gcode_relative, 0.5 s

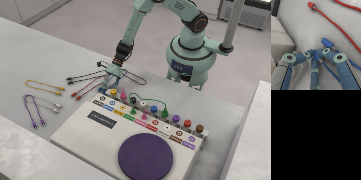R 552 -257 19, 75 -3 -66, -66 2 -75, 10, tips 0 -13 147, 12 4 147, -12 4 147. Base. Camera 1360 392 1027, -62 -35 -70, -50 86 1

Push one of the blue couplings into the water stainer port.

G91 G1 X0.5 Y0.2 Z29.9 A-1.8 B-1.3 C1.0 S0.0
